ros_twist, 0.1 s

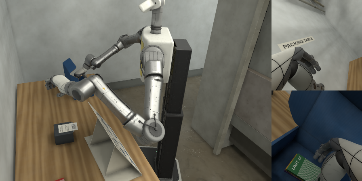R 625 -346 69, 1 0 -100, 87 50 1, 57, tips 12 10 134, 26 84 135, 7 84 135, -11 47 60. L 543 397 441, 53 -37 -77, -63 44 -64, 34, tips 15 -26 134, 25 -76 136, 6 -76 135, -11 -76 131. Base. Camera 162 1339 1009, -1 -87 -50, -100 -2 5

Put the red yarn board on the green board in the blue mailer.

right_twist: {linear: {x: -0.035, y: -0.014, z: 0.187}, angular: {x: 0.00, y: 0.00, z: 0.00}}
right_gripper: {position: 0.067}
right_thumb: {thumb_x: 0.003, thumb_y: 0.012, thumb_z: 0.000}
right_index: {index_x: 0.000, index_y: 0.000, index_z: 0.000}
right_middle: {middle_x: 0.000, middle_y: 0.000, middle_z: 0.000}
right_ring: {ring_x: 0.000, ring_y: -0.002, ring_z: 0.019}
left_twist: {linear: {x: 0.000, y: 0.000, z: 0.000}, angular: {x: 0.00, y: 0.00, z: 0.00}}
left_gripper: {position: 0.034}
left_thumb: {thumb_x: 0.000, thumb_y: 0.000, thumb_z: 0.000}
left_index: {index_x: 0.000, index_y: 0.000, index_z: 0.000}
left_middle: {middle_x: 0.000, middle_y: 0.000, middle_z: 0.000}
left_ring: {ring_x: 0.000, ring_y: 0.000, ring_z: 0.000}
cmd_vel: {linear: {x: 0.000, y: 0.000}, angular: {z: 0.00}}
